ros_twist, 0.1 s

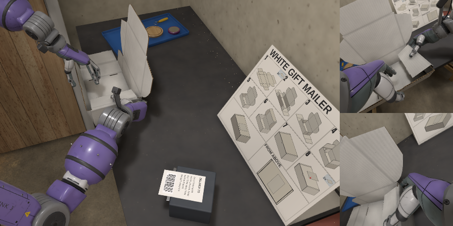R 538 39 882, 10 91 -39, 86 -28 -42, 60, tips 17 -5 124, 15 98 125, 7 43 71, -10 40 64. L 430 179 916, -21 -13 -97, -95 26 17, 64, tips 19 -26 125, 21 -104 125, 4 -106 125, -12 -107 122. Base. Camera 242 -648 1615, 38 56 -74, 82 -57 0

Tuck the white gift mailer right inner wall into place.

right_twist: {linear: {x: 0.000, y: 0.000, z: 0.000}, angular: {x: 0.00, y: 0.00, z: 0.00}}
right_gripper: {position: 0.057}
right_thumb: {thumb_x: 0.000, thumb_y: 0.000, thumb_z: 0.000}
right_index: {index_x: 0.000, index_y: 0.000, index_z: 0.000}
right_middle: {middle_x: 0.000, middle_y: 0.000, middle_z: 0.000}
right_ring: {ring_x: 0.000, ring_y: 0.000, ring_z: 0.000}
left_twist: {linear: {x: -0.020, y: -0.030, z: 0.064}, angular: {x: -0.63, y: -0.24, z: 0.07}}
left_gripper: {position: 0.064}
left_thumb: {thumb_x: 0.000, thumb_y: 0.000, thumb_z: 0.000}
left_index: {index_x: 0.000, index_y: 0.000, index_z: 0.000}
left_middle: {middle_x: 0.000, middle_y: 0.000, middle_z: 0.000}
left_ring: {ring_x: 0.000, ring_y: 0.000, ring_z: 0.000}
cmd_vel: {linear: {x: 0.000, y: 0.000}, angular: {z: 0.00}}
